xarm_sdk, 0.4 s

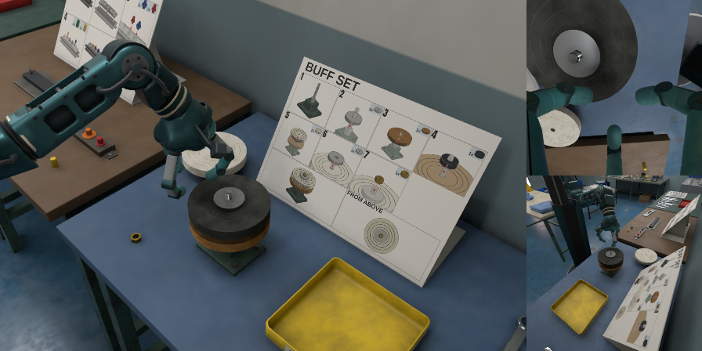R 478 110 170, -1 0 -100, -99 14 1, 54, tips 0 -35 141, 30 18 140, -31 18 141. Base. Camera 384 -525 726, 26 71 -65, 94 -33 2
arm.set_servo_cartesian([478.3, 109.8, 170.2, 179.6, 0.0, -97.8])
arm.set_gripper_position(311)
arm.move_thumb(0.0, -35.5, 140.6)
arm.move_index(30.5, 17.6, 139.9)
arm.move_middle(-30.5, 17.6, 140.5)
base.move(0.0, 0.0, 0.0)

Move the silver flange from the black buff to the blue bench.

arm.set_servo_cartesian([538.2, 80.1, 158.8, 179.8, -0.1, -98.5])
arm.move_thumb(0.0, -35.6, 140.6)
arm.move_index(30.5, 18.1, 140.0)
arm.move_middle(-30.3, 17.9, 140.2)
